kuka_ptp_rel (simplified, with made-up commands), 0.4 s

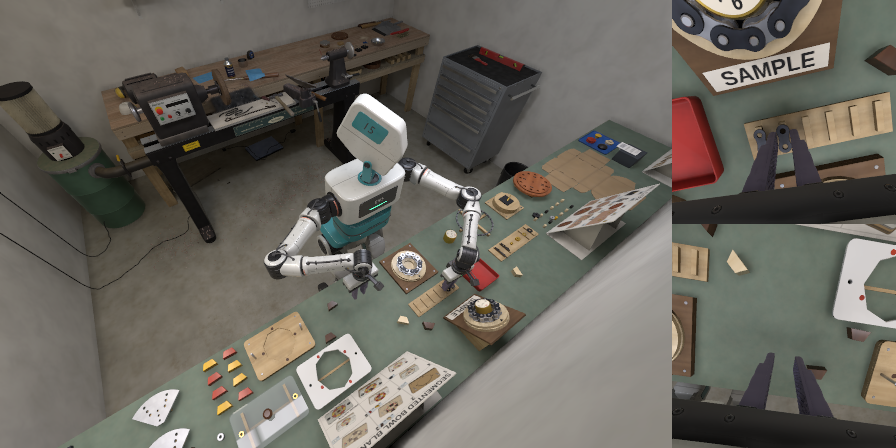R joints 103 61 -86 117 103 -101 56, 388 -267 1010, 0 0 -100, 1 -100 0, 30. L joints 90 23 -91 76 90 -89 49, 542 116 907, 0 0 -100, -7 -100 0, 20. Torso joints 345. Base. Camera 757 -598 2095, -52 32 -79, 54 84 -1

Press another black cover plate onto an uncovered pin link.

L: PTP_REL {A1 2.83, A2 0.61, A3 2.06, A4 1.39, A5 1.77, A6 -3.62, A7 1.36}
L: GRIP(0.0)
